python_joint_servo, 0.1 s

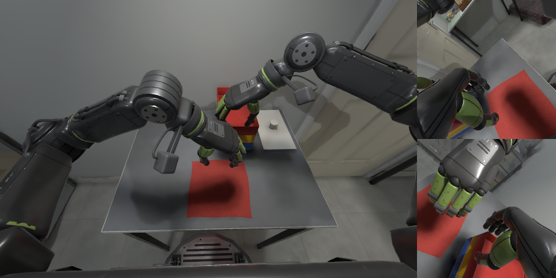R joints 92 47 -77 109 109 -68 -29, 422 -91 168, 7 0 -100, 2 100 0, 50, tips 15 14 124, 21 79 125, 4 79 125, -12 80 121, -28 82 109. L joints 73 24 -61 126 82 -80 5, 308 -37 147, 8 -1 -100, 2 100 -1, 50, tips 15 -14 124, 21 -79 126, 4 -79 125, -12 -79 122, -28 -82 109. Torso joints 311. Base. Camera 99 -3 493, 64 -2 -77, -3 -100 0
right.servo_j([1.599, 0.821, -1.347, 1.901, 1.901, -1.190, -0.499])
right.gripper.move(0.050)
right.move_thumb(0.015, 0.014, 0.124)
right.move_index(0.021, 0.079, 0.125)
right.move_middle(0.004, 0.079, 0.125)
right.move_ring(-0.012, 0.080, 0.121)
right.move_little(-0.028, 0.082, 0.109)
left.servo_j([1.280, 0.418, -1.065, 2.207, 1.428, -1.393, 0.085])
left.gripper.move(0.050)
left.move_thumb(0.015, -0.014, 0.124)
left.move_index(0.021, -0.079, 0.126)
left.move_middle(0.004, -0.079, 0.125)
left.move_ring(-0.012, -0.079, 0.122)
left.move_little(-0.028, -0.082, 0.109)
torso.move(0.311)
base.move(0.000, 0.000, 0.000)

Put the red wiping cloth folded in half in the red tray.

right.servo_j([1.626, 0.805, -1.380, 1.989, 1.867, -1.130, -0.387])
right.move_thumb(0.015, 0.015, 0.124)
left.servo_j([1.266, 0.406, -1.088, 2.282, 1.389, -1.394, 0.159])
left.move_thumb(0.015, -0.015, 0.124)
left.move_index(0.021, -0.079, 0.125)
torso.move(0.307)
